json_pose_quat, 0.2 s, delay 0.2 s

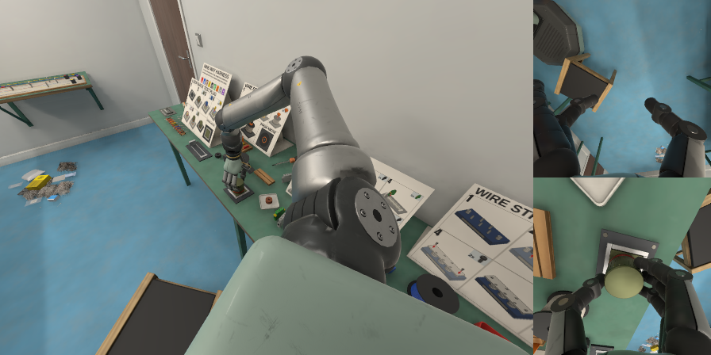R 480 -552 55, 0 0 -100, 9 100 0, 48, tips 0 -31 145, 23 25 146, 0 34 147, -23 27 146. L 579 442 234, -1 -3 -100, 73 68 -3, 66, tips 0 42 141, 23 -102 129, 0 -42 143, -23 -102 129. Base. Head -63 43. Camera 93 -73 659, 33 -65 -69, -89 -46 0
{"right": {"position": [0.480, -0.552, 0.055], "rotation": [0.002, -0.047, -0.999, -0.002], "gripper": 0.048, "thumb": [0.000, -0.031, 0.145], "index": [0.023, 0.025, 0.146], "middle": [0.000, 0.034, 0.147], "ring": [-0.023, 0.027, 0.146]}, "left": {"position": [0.579, 0.442, 0.234], "rotation": [0.003, 0.398, 0.917, -0.018], "gripper": 0.066, "thumb": [0.000, 0.042, 0.141], "index": [0.023, -0.102, 0.129], "middle": [0.000, -0.042, 0.143], "ring": [-0.023, -0.102, 0.129]}, "base": [0.000, 0.000, 0.000], "head": [-1.094, 0.756]}

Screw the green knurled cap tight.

{"right": {"position": [0.479, -0.552, 0.054], "rotation": [0.002, -0.459, -0.888, 0.000], "gripper": 0.033, "thumb": [0.000, -0.022, 0.143], "index": [0.023, 0.022, 0.146], "middle": [0.000, 0.021, 0.145], "ring": [-0.023, 0.024, 0.145]}, "left": {"position": [0.579, 0.441, 0.233], "index": [0.023, -0.102, 0.130], "middle": [0.000, -0.041, 0.143]}}
